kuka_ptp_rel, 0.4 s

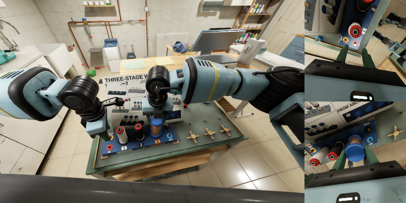R joints 111 14 -92 102 -87 88 80, 411 0 1015, 0 0 -100, 13 -99 0, 55. L joints 115 52 -96 134 93 -87 13, 343 197 1015, 0 0 -100, -93 -37 0, 42. Torso joints 471. Base. Head 3 45. Camera 151 4 1394, 71 4 -71, 5 -100 0

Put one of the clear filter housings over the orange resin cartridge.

R: PTP_REL {A1 0.49, A2 -0.32, A3 -1.21, A4 -0.56, A5 0.63, A6 -1.08, A7 44.44}
R: GRIP(45.7)
L: PTP_REL {A1 -0.38, A2 -0.01, A3 -0.27, A4 -0.18, A5 -0.27, A6 0.21, A7 -0.17}
SET_torso({t1 1.5})
